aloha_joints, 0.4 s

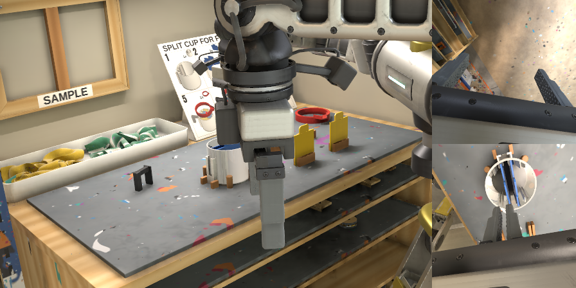R joints 74 81 -61 120 -85 103 2, 346 -354 1010, 0 0 -100, 59 -80 0, 9. L joints -16 122 33 111 123 -90 35, 359 317 1119, 0 0 -100, 0 100 0, 110. Torso joints 407. Base. Camera 410 838 1377, -1 -94 -33, -100 3 -7
[-0.286, 2.127, 0.572, 1.943, 2.148, -1.575, 0.615, 1.00, 1.288, 1.416, -1.057, 2.091, -1.492, 1.794, 0.036, 0.08, 0.407, 0.000, 0.000, 0.000]

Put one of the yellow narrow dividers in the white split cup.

[-0.282, 2.131, 0.576, 1.936, 2.155, -1.583, 0.612, 1.00, 1.329, 1.787, -1.103, 2.307, -1.372, 1.706, -0.099, 0.27, 0.403, 0.000, 0.000, 0.000]
